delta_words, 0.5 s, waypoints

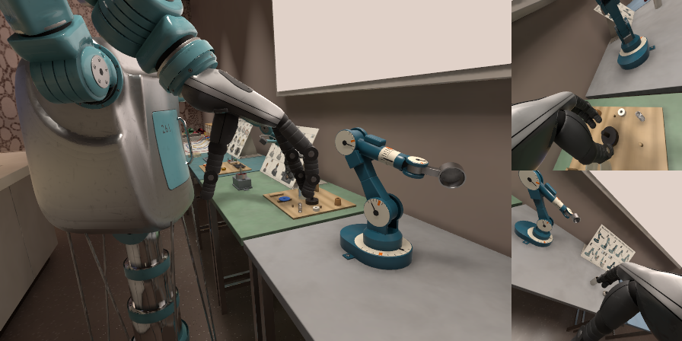R -7 101 341, 0 100 0, 100 0 -2, 96, tips 15 -12 123, 21 106 124, 4 106 125. L 140 291 1093, 0 100 0, -92 0 39, 41, tips 15 -18 124, 21 -75 125, 4 -75 125. Base. Camera 1264, -2 23 97, 100 7 0

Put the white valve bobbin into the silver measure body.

L right 49 down 42 near 69 cw 3t500500500i500500500m500500500 B500500500
